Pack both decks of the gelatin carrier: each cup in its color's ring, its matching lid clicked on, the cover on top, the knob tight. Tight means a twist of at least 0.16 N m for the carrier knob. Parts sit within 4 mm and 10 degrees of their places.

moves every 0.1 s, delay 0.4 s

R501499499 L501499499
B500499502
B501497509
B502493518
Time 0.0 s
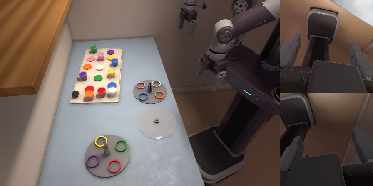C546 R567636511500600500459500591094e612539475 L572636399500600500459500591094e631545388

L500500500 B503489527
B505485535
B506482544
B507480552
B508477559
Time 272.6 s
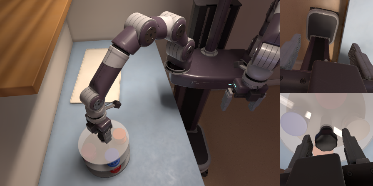C546 R460671352500600500424500565039e500572391 L590636361500600500400500501094e625546412

R501498501500513501500
R501498501500518500500
R501498501500520500500
R501498501500520500500
R501498501500520500500
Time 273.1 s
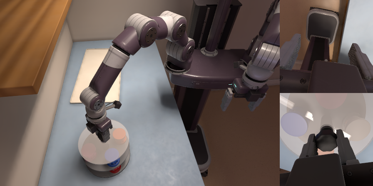C546 R460671352500600500430500572038e501572391 L590636361500600500400500501094e625546412

R501498502500521500500
R501498502500521500500
R501498502500520500500
R501498502500520500500
R501498502500521500500
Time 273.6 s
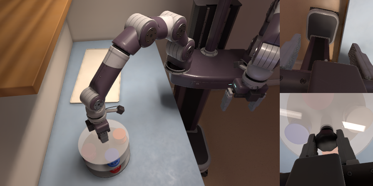C546 R460671352500600500461500592038e501572391 L590636361500600500400500501094e625546412

R501498502500521500500
R501498502500521500500
R501498502500520500500
R501498502500515500500
R501498502500511500500
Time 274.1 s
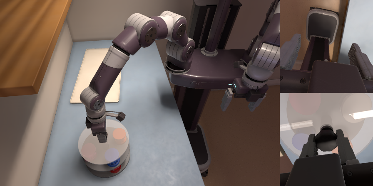C546 R460671352500600500497500600038e501572391 L590636361500600500400500501094e625546412

R501498502500508500500
R501498502500507500500
R501499501500499500500
hold
hold
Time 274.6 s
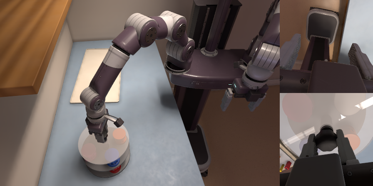C546 R460671352500600500520500598038e501572391 L590636361500600500400500501094e625546412

hold
hold
R501499502500499500520
R501498502
R501491502501499501500
R501481501
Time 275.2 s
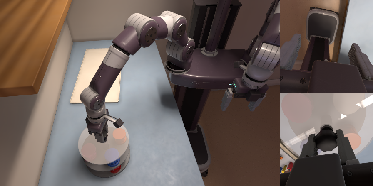C546 R460671352500600500521500598038e501572391 L590636361500600500400500501094e625546412

R505467502
R512458505500500500522
R526459513
R539466520
R547477524
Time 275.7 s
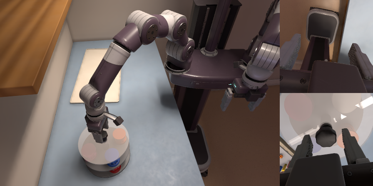C546 R461661353499600500521500598072e503567393 L590636361500600500400500501094e625546412

R550486524
R546491523
R540492521
R530494516
R521496511
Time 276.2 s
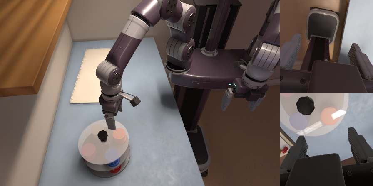C546 R483648363499600500521501598080e519551404 L591636362500600500400500501094e625546412

R511499506
hold
hold
R501499501
hold
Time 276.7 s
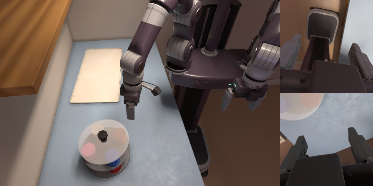C546 R494647369499600500521500598080e528546412 L591636362500600500400500501094e625546412

hold
hold
hold
hold
hold
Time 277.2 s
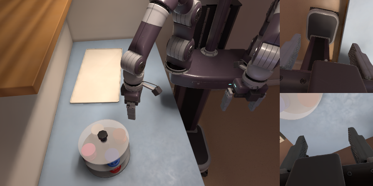C546 R494647369500600500521500598080e528546412 L590636361500600500400500501094e625546412

hold
hold
hold
hold
